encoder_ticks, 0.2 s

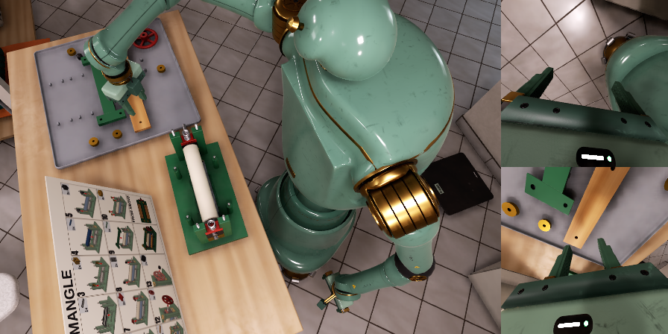R joints 95 56 -89 96 125 -109 122, 503 -318 950, -4 2 -100, -73 -69 2, 48. L joints -18 20 -17 57 28 -30 14, 75 343 424, 1 0 -100, 0 -100 0, 110. Torso joints 300. Base. Camera 402 331 1765, -15 -39 -91, -94 35 1
3129,2687,1041,3144,3469,808,3435,48,1845,2278,1853,2694,2369,1704,2205,110,300,0,0,2048

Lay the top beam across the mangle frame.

3135,2686,1040,3059,3471,804,3443,48,1846,2278,1853,2693,2369,1704,2204,110,299,0,0,2048
